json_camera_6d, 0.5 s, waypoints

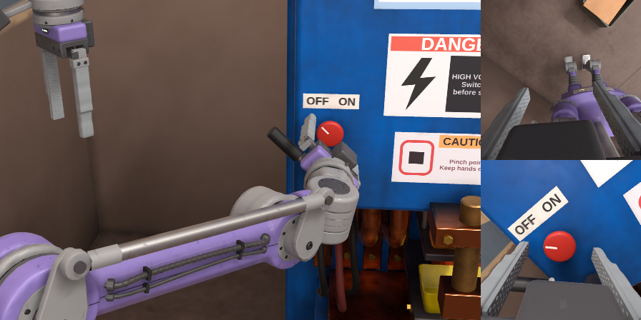R 143 -32 1153, 13 -41 91, 73 66 19, 80. L -235 -57 1000, 2 91 41, 61 31 -72, 80. Camera 1695, -2 -91 -41
{"right": {"position": [0.143, -0.032, 1.153], "rotation": [0.676, -0.634, -0.377, 0.727, 0.659, 0.195], "gripper": 0.080}, "left": {"position": [-0.235, -0.057, 1.000], "rotation": [0.789, -0.266, 0.554, 0.614, 0.312, -0.725], "gripper": 0.080}}

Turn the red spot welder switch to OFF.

{"right": {"position": [0.138, -0.005, 1.092], "rotation": [0.676, -0.634, -0.376, 0.726, 0.659, 0.196], "gripper": 0.080}, "left": {"position": [-0.235, -0.057, 1.000], "rotation": [0.789, -0.266, 0.554, 0.615, 0.312, -0.724], "gripper": 0.080}}
